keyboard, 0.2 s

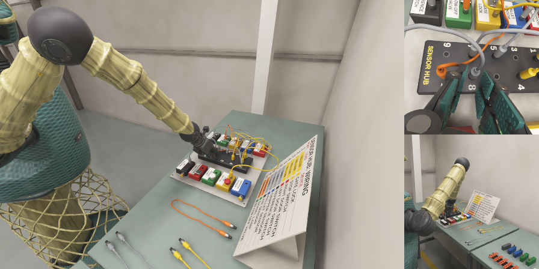R 22 579 755, 40 82 42, 71 1 -71, 25. Base. Camera 1510, -3 52 85, 100 5 0

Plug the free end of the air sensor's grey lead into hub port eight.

> a13 r28 s14
